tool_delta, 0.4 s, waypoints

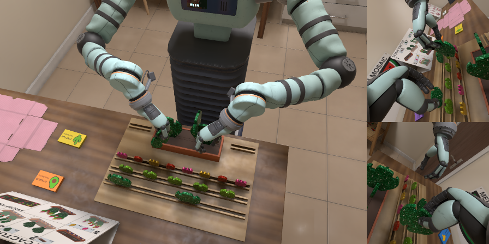R -106 706 444, -1 100 -1, 69 0 -72, 4, tips 13 31 104, 18 47 105, 3 48 105. L 32 712 396, -4 100 -2, 92 4 38, 20, tips 13 -23 104, 18 -56 106, 3 -56 105. Base. Camera 934, -5 83 56, 100 6 0

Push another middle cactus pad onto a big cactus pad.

R549478479500501459496t501503500i500498499m500499500 L456451532498499448501t500500500i500500499m500500500 B501500501
